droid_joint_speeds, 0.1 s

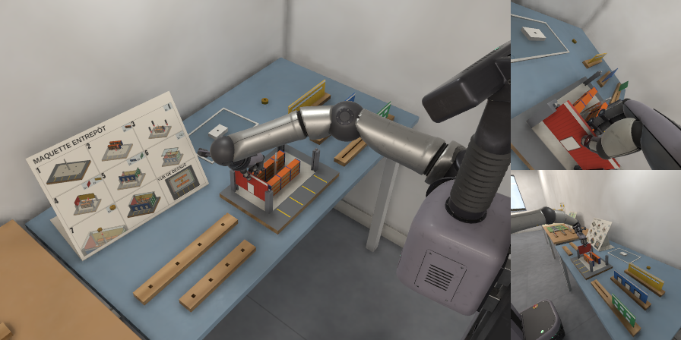R joints 100 5 51 52 -85 -98 135, 587 -122 856, -2 -6 -100, -10 -99 6, 0, tips 13 32 104, 20 45 105, 5 44 105, -9 35 50. Torso joints 714. Base. Camera 38 682 1809, 40 -60 -69, -84 -55 -1

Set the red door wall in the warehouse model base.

[-0.11, -0.02, -0.05, -0.04, -0.01, 0.09, 0.04, 1.00, 0.002, -0.011, 0.007, 0.000, 0.000, 0.000, 0.000, 0.000, 0.000, 0.000, 0.000, -0.009, 0.000, 0.000, 0.000, 0.00]
